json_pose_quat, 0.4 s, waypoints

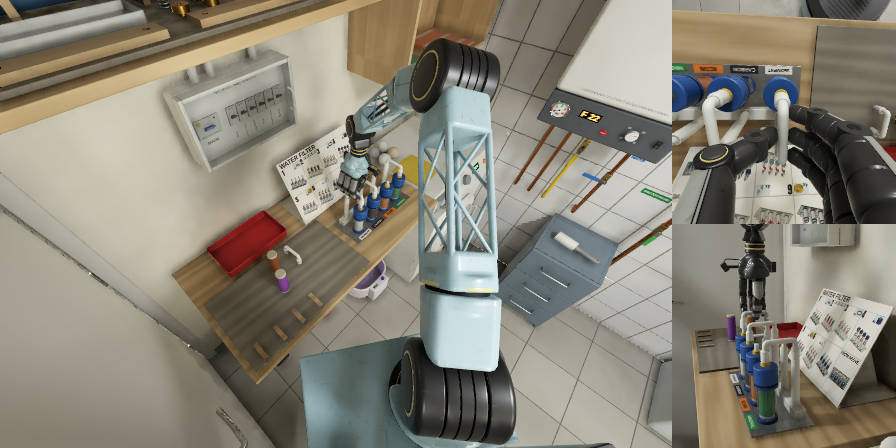R 804 -37 227, -6 4 -100, -55 83 7, 8, tips 0 -18 175, 30 13 178, 0 13 178, -30 15 178. Camera 14 189 1045, 61 -12 -78, -19 -98 0
{"arm": {"position": [0.804, -0.037, 0.227], "rotation": [0.023, 0.291, -0.956, -0.027], "gripper": 0.008, "thumb": [0.000, -0.018, 0.175], "index": [0.030, 0.013, 0.178], "middle": [0.000, 0.013, 0.178], "ring": [-0.030, 0.015, 0.178]}}

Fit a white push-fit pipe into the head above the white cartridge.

{"arm": {"position": [0.804, -0.037, 0.220], "rotation": [0.018, 0.290, -0.957, -0.021], "gripper": 0.000, "thumb": [0.000, -0.011, 0.173], "index": [0.030, 0.009, 0.176], "middle": [0.000, 0.006, 0.175], "ring": [-0.030, 0.011, 0.177]}}
